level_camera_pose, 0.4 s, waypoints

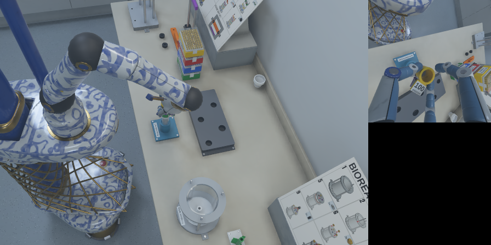R -8 1019 705, -32 81 50, 54 -28 79, 34, tips 0 -25 147, 19 11 144, -23 16 146. Base. Camera 2013, 5 85 52, 100 -6 0
R498755426468581550554472579034t500500500i500500500m500500500 B500500500

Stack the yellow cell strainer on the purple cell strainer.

R498757426469581550554472579043t500496500i506504502m496501500
